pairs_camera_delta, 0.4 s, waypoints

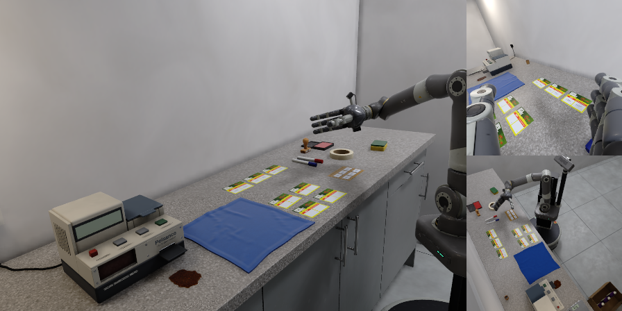R 380 -131 1443, -96 25 -8, -10 -6 99, 152, tips 0 -92 176, 30 90 178, 0 90 178, -30 90 178. Camera 545, -6 -95 -30

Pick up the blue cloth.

position x=-136 y=+36 z=-31 rotation rx=+6.6 ry=-0.5 rz=-6.5 thumb thumb_x=+0 thumb_y=+0 thumb_z=+0 index index_x=+0 index_y=+0 index_z=+0 middle middle_x=+0 middle_y=+0 middle_z=+0 ring ring_x=+0 ring_y=+0 ring_z=+0
